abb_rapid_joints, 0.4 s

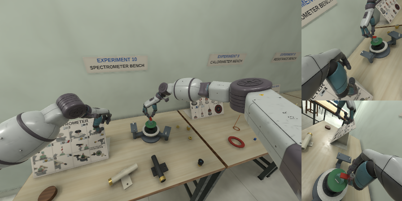R joints 105 33 -110 71 133 -52 -61, 802 -107 1053, -1 1 -100, 16 99 0, 10, tips 22 40 153, 35 67 155, 8 74 154. L joints 62 53 -45 120 55 -80 34, 642 196 1117, 1 0 -100, -94 34 -1, 18, tips 24 -31 133, 25 -86 135, 9 -54 93. Torso joints 551. Base. Head -9 29. Camera 141 -14 1558, 87 -13 -48, -15 -99 0
T_ROB_R: MoveAbsJ [105.5,33.3,-110.1,70.8,133.1,-51.9,-60.7], vmax, fine, tool0;
T_ROB_R: g_MoveTo 10.0;
T_ROB_R: Set_thumb [21.9,40.2,152.7];
T_ROB_R: Set_index [34.6,67.4,154.8];
T_ROB_R: Set_middle [8.3,73.9,154.1];
T_ROB_L: MoveAbsJ [62.0,53.0,-45.2,120.1,54.5,-79.7,33.7], vmax, fine, tool0;
T_ROB_L: g_MoveTo 18.3;
T_ROB_L: Set_thumb [23.9,-31.2,133.2];
T_ROB_L: Set_index [25.3,-85.6,135.5];
T_ROB_L: Set_middle [8.9,-54.2,93.3];
Set_torso [551.2];
Set_base [0.0,0.0,0.0];
Set_head [-8.6,28.8];

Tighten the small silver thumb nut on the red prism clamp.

T_ROB_R: MoveAbsJ [107.1,34.4,-112.4,74.2,130.6,-46.1,-51.8], vmax, fine, tool0;
T_ROB_R: g_MoveTo 0.0;
T_ROB_R: Set_thumb [23.9,64.0,144.6];
T_ROB_R: Set_index [31.1,53.4,149.4];
T_ROB_R: Set_middle [8.0,60.6,148.8];
T_ROB_L: MoveAbsJ [62.0,53.0,-45.3,120.1,54.5,-79.7,33.7], vmax, fine, tool0;
T_ROB_L: g_MoveTo 18.4;
T_ROB_L: Set_thumb [23.9,-31.1,133.2];
T_ROB_L: Set_index [25.2,-85.9,135.4];
T_ROB_L: Set_middle [8.9,-54.3,93.3];
Set_base [0.1,-0.1,0.0];
Set_head [-8.7,28.8];
